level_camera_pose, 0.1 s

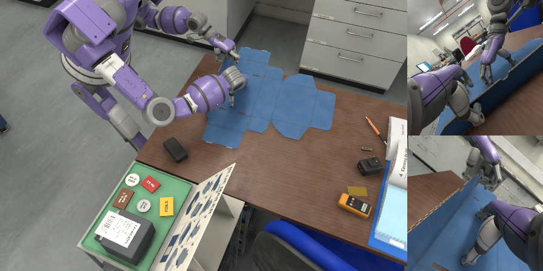R 87 1016 964, 2 100 2, 32 -3 95, 96, tips 15 -11 122, 21 105 124, 4 106 125, -13 107 121. L 66 966 1089, 26 95 -17, -82 31 48, 28, tips 16 -17 106, 16 -76 108, 6 -43 75, -10 -41 66. Base. Camera 1771, -3 80 60, 100 4 0
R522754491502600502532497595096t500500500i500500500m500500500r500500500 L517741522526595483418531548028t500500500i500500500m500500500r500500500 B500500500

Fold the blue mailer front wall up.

R521756491501600502532498595087t500503500m501496501 L517742522526595483418530548028t500499500
